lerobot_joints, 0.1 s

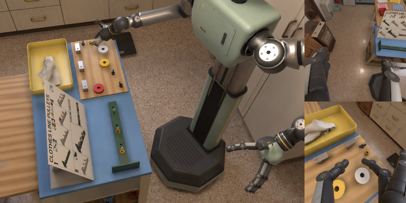R joints -31 21 26 113 -1 -57 132, 378 -595 117, 44 -53 -72, -73 -68 5, 32, tips 0 -26 145, 23 102 129, 0 24 147, -23 102 129. L joints 49 138 -61 137 -18 13 -173, 392 474 467, 72 -15 -68, -27 -96 -7, 126, tips 0 76 145, 23 -74 147, 0 -74 147, -23 -74 147. Torso joints 942. Base. Camera 912 602 1431, -36 -43 -83, -82 56 7
{"right_j1.pos": -31.1, "right_j2.pos": 21.1, "right_j3.pos": 25.9, "right_j4.pos": 113.0, "right_j5.pos": -0.9, "right_j6.pos": -56.9, "right_j7.pos": 132.5, "right_grip.pos": 25, "right_thumb_x.pos": 0.0, "right_thumb_y.pos": -25.6, "right_thumb_z.pos": 144.9, "right_index_x.pos": 23.0, "right_index_y.pos": 102.3, "right_index_z.pos": 129.3, "right_middle_x.pos": 0.0, "right_middle_y.pos": 23.7, "right_middle_z.pos": 146.6, "right_ring_x.pos": -23.0, "right_ring_y.pos": 102.4, "right_ring_z.pos": 129.0, "left_j1.pos": 49.3, "left_j2.pos": 138.5, "left_j3.pos": -60.9, "left_j4.pos": 137.4, "left_j5.pos": -18.3, "left_j6.pos": 13.5, "left_j7.pos": -172.5, "left_grip.pos": 100, "left_thumb_x.pos": 0.0, "left_thumb_y.pos": 75.8, "left_thumb_z.pos": 144.9, "left_index_x.pos": 23.0, "left_index_y.pos": -74.1, "left_index_z.pos": 146.5, "left_middle_x.pos": 0.0, "left_middle_y.pos": -74.1, "left_middle_z.pos": 146.5, "left_ring_x.pos": -23.0, "left_ring_y.pos": -74.1, "left_ring_z.pos": 146.5, "t1.pos": 942.5, "forward.pos": 0.0, "left.pos": 0.0, "turn_left.pos": 0.0}

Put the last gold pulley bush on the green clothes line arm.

{"right_j1.pos": -28.7, "right_j2.pos": 21.8, "right_j3.pos": 29.2, "right_j4.pos": 108.3, "right_j5.pos": -0.6, "right_j6.pos": -58.1, "right_j7.pos": 134.5, "right_grip.pos": 25, "right_thumb_x.pos": 0.0, "right_thumb_y.pos": -25.8, "right_thumb_z.pos": 144.9, "right_index_x.pos": 23.0, "right_index_y.pos": 102.2, "right_index_z.pos": 129.4, "right_middle_x.pos": 0.0, "right_middle_y.pos": 23.8, "right_middle_z.pos": 146.5, "right_ring_x.pos": -23.0, "right_ring_y.pos": 102.2, "right_ring_z.pos": 129.1, "left_j1.pos": 49.2, "left_j2.pos": 138.5, "left_j3.pos": -60.8, "left_j4.pos": 137.4, "left_j5.pos": -18.4, "left_j6.pos": 13.5, "left_j7.pos": -172.4, "left_grip.pos": 100, "left_thumb_x.pos": 0.0, "left_thumb_y.pos": 75.8, "left_thumb_z.pos": 144.9, "left_index_x.pos": 23.0, "left_index_y.pos": -74.1, "left_index_z.pos": 146.5, "left_middle_x.pos": 0.0, "left_middle_y.pos": -74.1, "left_middle_z.pos": 146.5, "left_ring_x.pos": -23.0, "left_ring_y.pos": -74.1, "left_ring_z.pos": 146.5, "t1.pos": 942.0, "forward.pos": 0.0, "left.pos": 0.0, "turn_left.pos": 0.0}
